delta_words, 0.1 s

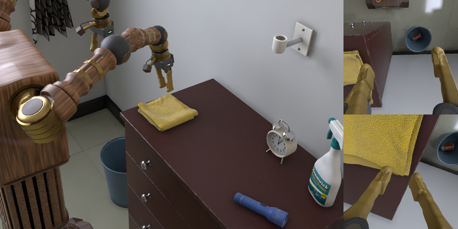R 9 1016 1476, 18 98 -11, -57 19 80, 33. L -229 897 1507, 0 100 -1, -73 1 68, 100. Camera 1943, 2 62 79, 100 -3 0

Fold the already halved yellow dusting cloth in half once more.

R right 6 down 34 away 3 tipaway 1 tipright 3 L right 0
